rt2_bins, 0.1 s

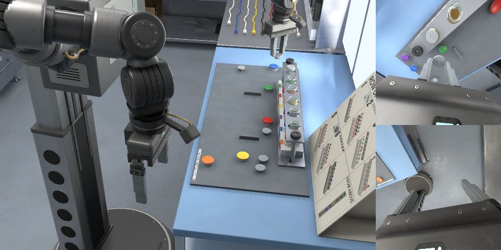R 395 -487 319, 0 0 -100, 0 -100 0, 110. L 532 435 168, 0 0 -100, -72 -69 0, 29. Base. Camera 651 -1112 915, -23 78 -58, 96 28 0

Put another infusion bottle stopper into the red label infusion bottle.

0 128 128 128 128 128 128 0 134 121 132 129 128 114 209 128 128 128
